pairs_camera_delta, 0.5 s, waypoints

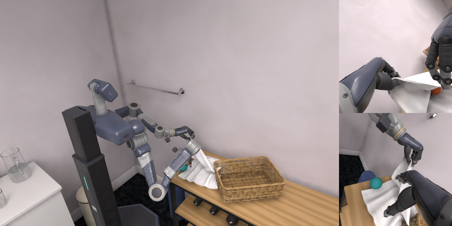R 130 291 1331, 9 82 56, 0 -57 82, 96, tips 15 -9 124, 21 103 125, 4 103 125, -12 103 122, -28 102 103. L 160 178 1453, 73 59 36, -68 70 24, 0, tips 15 -38 125, 21 -50 126, 5 -51 126, -12 -47 122, -28 -49 110. Camera 999, -8 -90 -42

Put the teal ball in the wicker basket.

R: position x=-36 y=+48 z=+86 rotation rx=+0.1 ry=-3.6 rz=-1.9 thumb thumb_x=+0 thumb_y=+0 thumb_z=+0 index index_x=+0 index_y=+1 index_z=+0 middle middle_x=+0 middle_y=+0 middle_z=+0 ring ring_x=+0 ring_y=-1 ring_z=+0 little little_x=+0 little_y=+0 little_z=+0 | L: position x=+0 y=+0 z=+0 thumb thumb_x=+4 thumb_y=-34 thumb_z=-17 index index_x=-2 index_y=+20 index_z=-9 middle middle_x=+1 middle_y=+9 middle_z=-6 ring ring_x=+0 ring_y=+0 ring_z=+0 little little_x=+0 little_y=-1 little_z=+0
